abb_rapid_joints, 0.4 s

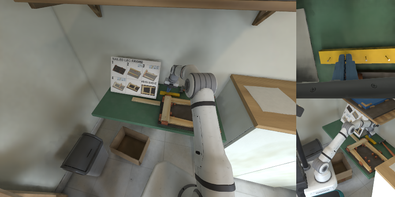R joints -29 57 63 9 53 8, 684 374 864, 6 17 -98, 28 -95 -15, 2. Torso joints 477. Base. Head 29 47. Camera -6 190 1508, 60 33 -73, 49 -87 0
MoveAbsJ [-28.8,56.8,62.6,8.7,53.0,8.0], vmax, fine, tool0;
g_MoveTo 1.8;
Set_torso [476.9];
Set_base [0.0,0.0,0.0];
Set_head [29.0,47.0];

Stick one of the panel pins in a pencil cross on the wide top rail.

MoveAbsJ [-26.9,55.7,64.7,13.5,52.1,3.4], vmax, fine, tool0;
g_MoveTo 0.0;
Set_head [29.2,47.0];
